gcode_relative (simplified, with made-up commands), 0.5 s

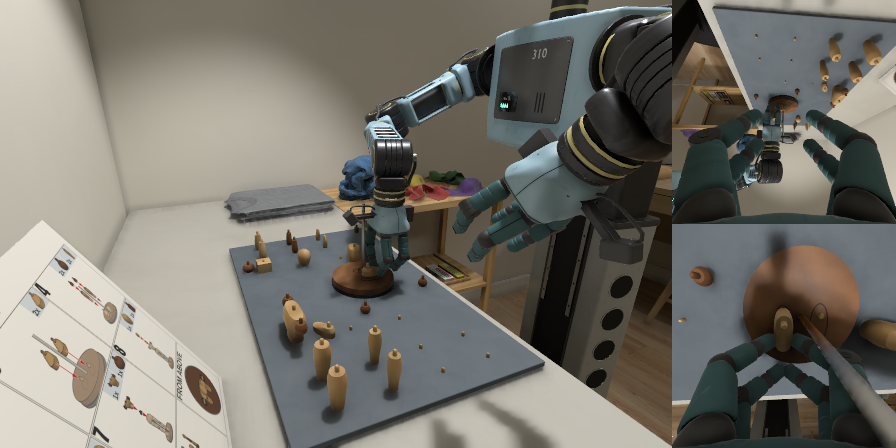R 410 41 832, 2 -2 -100, 15 -99 2, 12, tips 19 -15 130, 19 14 131, -19 6 128, -19 -6 128. L 383 327 1006, 16 -65 -75, 97 24 0, 45, tips 19 30 131, 19 -31 131, -19 -31 131, -19 30 131. Base. Camera 634 685 1165, -18 -93 -34, -98 19 -2

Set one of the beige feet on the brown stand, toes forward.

T1 G91 G1 X0.2 Y-0.3 Z-5.9 A0.0 B0.0 C0.0 S0.3
T2 G91 G1 X0.0 Y0.0 Z0.0 A0.0 B0.0 C0.0 S44.9
